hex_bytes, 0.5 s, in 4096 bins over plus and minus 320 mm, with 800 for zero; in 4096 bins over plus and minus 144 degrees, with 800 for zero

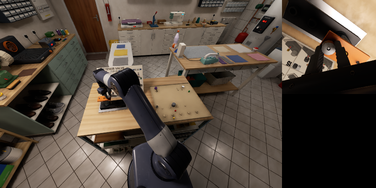R -274 608 509, -1 100 0, -52 -1 -86, 25. Base. Head -8 49. Camera 754, 0 75 66, 100 0 0

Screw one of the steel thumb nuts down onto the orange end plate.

7FB7FC800800800800A27800800800800800
